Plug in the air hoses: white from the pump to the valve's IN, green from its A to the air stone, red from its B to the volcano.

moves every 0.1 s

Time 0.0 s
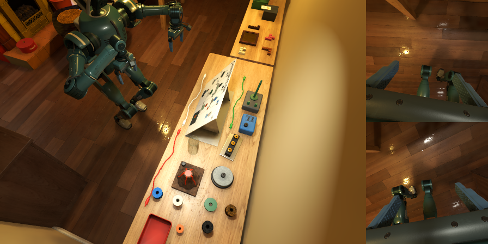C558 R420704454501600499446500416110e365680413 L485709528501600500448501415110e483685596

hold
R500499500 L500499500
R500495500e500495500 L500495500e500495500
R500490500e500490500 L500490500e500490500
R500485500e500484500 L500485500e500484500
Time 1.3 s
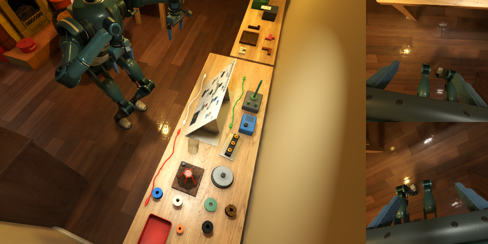C558 R420682454501600499446500416110e366659413 L485687528501600500448501415110e483664596

R500482500e500481500 L500482500e500482500
R500479500e500479500 L500479500e500479500
R500478501e500478500 L500477500e500477500
R500480500e500480500 L500480500e500480500
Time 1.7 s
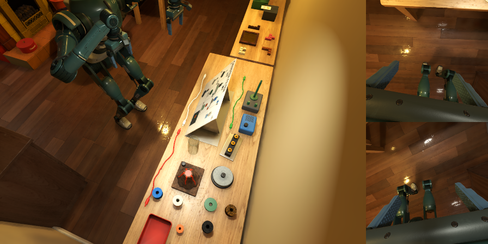C558 R420673454501600499446500416110e366651413 L485679528501600500448501415110e483655596

R500484500e500483500 L500484500e500483500
R500482500e500481500 L500482500e500481500
R500479500e500479500 L500479500e500479500
R500479500e500479500 L500479500e500479500
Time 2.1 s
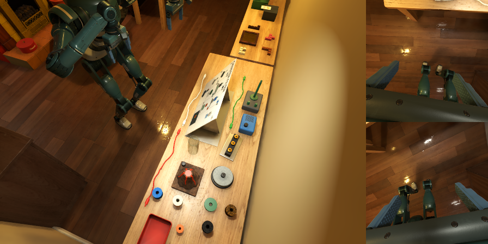C558 R420665454501600499446500416110e366642413 L485671528501600500448501415110e483647596

R500480500e500480500 L500480500e500480500
R500480500e500480500 L500480500e500480500
R500480500e500480500 L500480500e500480500
R500480500e500480500 L500480500e500480500
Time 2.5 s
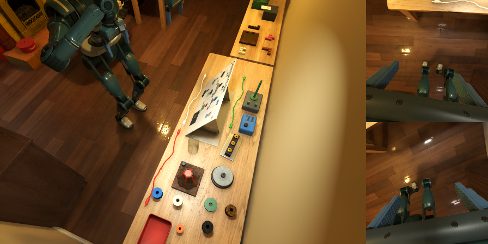C558 R420658454501600499446500416110e366634413 L485663528501600500448501415110e483639596

R500480500e500480500 L500480500e500480500
R500480500e500480500 L500480500e500480500
R500481500e500481500 L500481500e500481500
R500483500e500482500 L500482500e500482501
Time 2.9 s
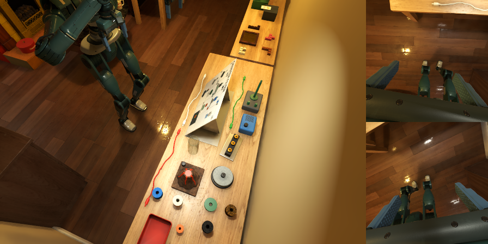C558 R420648454501600499446500416110e366626413 L485654528501600500448501415110e483630596

R500486500e499483500 L500486500e499482501
R500490500e498487499 L500490500e500487502
R500495500e499494499 Le500493501
hold
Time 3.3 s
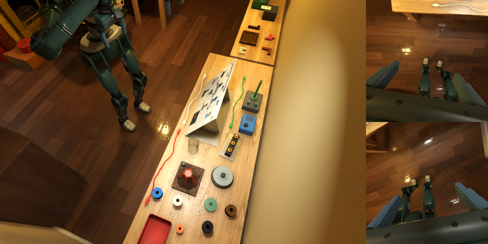C558 R420644454501600500446500416110e365621413 L485650528501600501448501415110e483625596

hold
hold
hold
hold
R500500501
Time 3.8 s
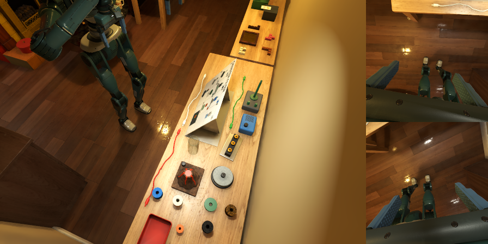C558 R420644454501600499446500416110e365621413 L485650528501600501448501415110e483625596

R501501503501501500500
R502504506503501500500
R503506509506502500500e497502499
R503508512508503500500
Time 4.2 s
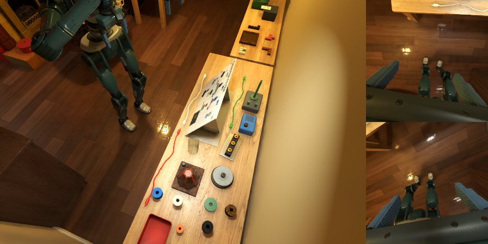C558 R421646457501600505444505418110e365621413 L485649528501600500448501415110e483625596

R503509516509504500500
R504511520511505501500e498505499
R506512523514507501500
R506512526516509501500e496506499
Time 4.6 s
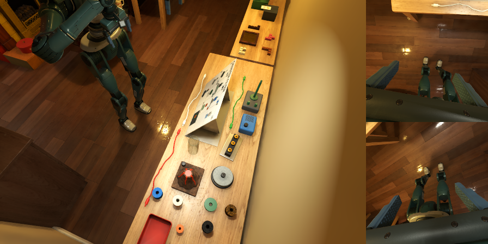C558 R422650464501598520438516423110e365624413 L485650528501600500448501415110e483625596

R506512530518510502500
R506510532520511503500e497508500 L500499500
R507508534521513505500e497508500
R508507535523515506500e496509500
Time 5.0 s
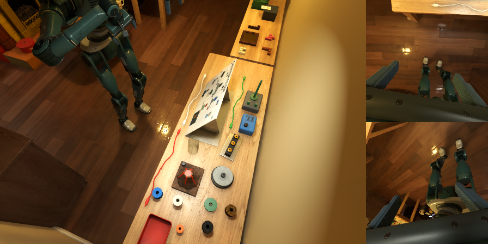C558 R426655480503587549424533445110e364627413 L485649528501600500448501415110e483625596

R509506536525517508500e495511500
R511503534526520510500
R514500532527522512500e494512500
R516499529527524514500
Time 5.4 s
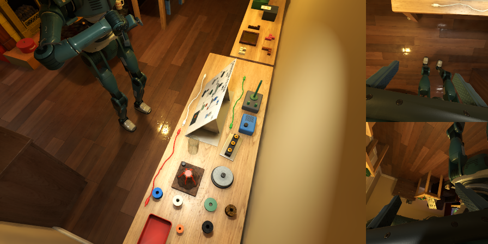C558 R431656494510564576407534484110e362632413 L485650528501600501448501415110e483625596

R520498525528526516500e493512500
R523498519529527518500e492512501
R526500512529529520500e491512501
R529504505529531523500
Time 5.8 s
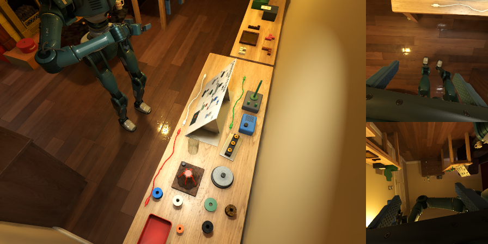C558 R441656502531534589405504531110e359637413 L485649528501600500448501415110e483625596

R531510497529532525500e490514501
R532516488529533526500
R531525480528535527500
R527534473527536528500
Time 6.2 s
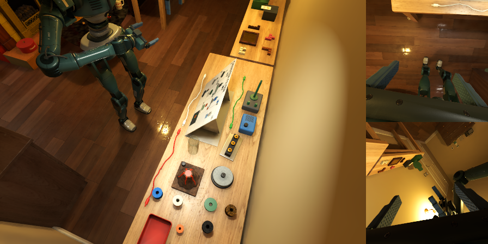C558 R454664496563517576438453562110e355644414 L485649528501600500448501415110e483625596

R522542467526537529500
R516549463525537530500
R510555460523537529500
R503558459521538528500e495510503
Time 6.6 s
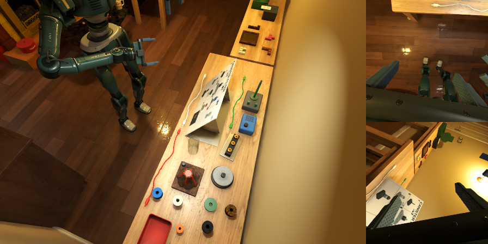C558 R460682482584525547491419558110e352647415 L485649528501600500448501415110e483625596

R495559460518538528500
R489557462515536527500
R484553465512535526500e508504502
R480548469510534525500
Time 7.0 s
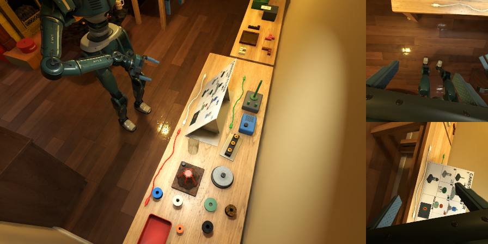C558 R454708465583555506553418521110e352651416 L485650528501600501448501415110e483625596

R476542473507533524500e516501502
R472535477504530524500e519498502
R470527480501528523500e522496502
R468522484499525523500e522496503
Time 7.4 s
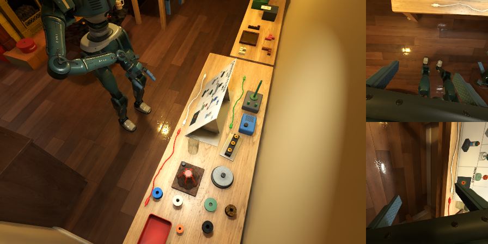C558 R442722455556580479580441487110e359651417 L485649528501600500448501415110e483625596

R466516487497523523500e522495503
R465509489495521522500e522494504
R465502490494518520500e521494503
R465498491493516519500e520493503
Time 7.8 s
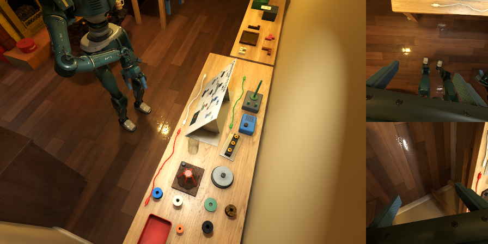C558 R428726451525590464587462468110e368649418 L485650528501600500448501415110e483625596

R467493492492514519500
R470489494491512517500e518493505
R473488494491510516500
R477487494491508514500e514493504
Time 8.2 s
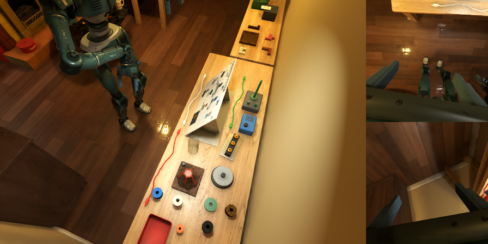C558 R414723448495587451587480455110e374646420 L485649528501600500448501415110e483625596

R480486495492507512500
R483485496493506511500e511494503
R486487497494505509500
R489489497494503507500
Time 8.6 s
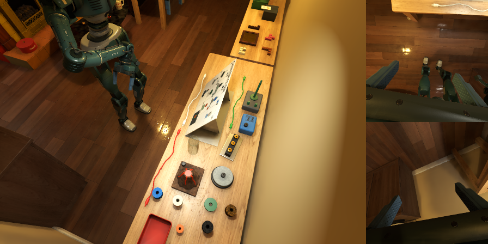C558 R406716446476578443585489449110e379644421 L485650528501600501448501415110e483625596

R492492498496502506500
R495494499497501504500
R498497500e504497501
hold
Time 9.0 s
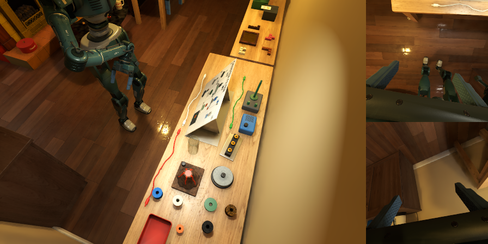C558 R404714445471575441585491448110e380644422 L485649528501600500448501415110e483625596

R500500500
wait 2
B501500500
B508498502
B518495506
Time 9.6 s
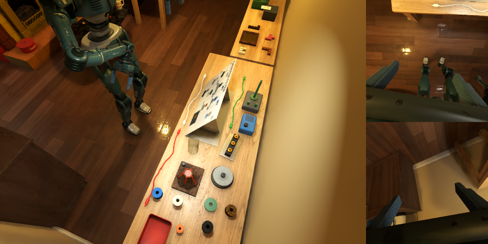C558 R404714445472575440585491448110e381643421 L485649527501600500448501414110e483625596

B529492509
B538489512
B547487514
B554485516
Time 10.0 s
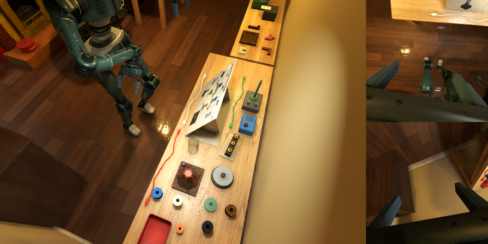C558 R418714435474575440587491451110e396643410 L497649520501600500451501413110e492625588

B560484518
B564483520
B567483521
B567482520
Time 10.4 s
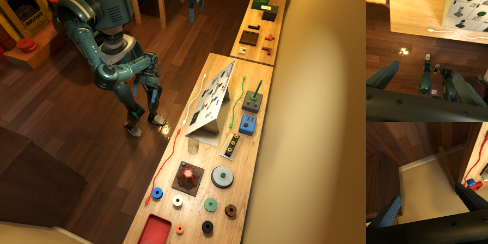C558 R444714418477575438589491456110e423643392 L517649507501600500456501410110e509625576

B566482520
B563483519
B558485518
B552486516
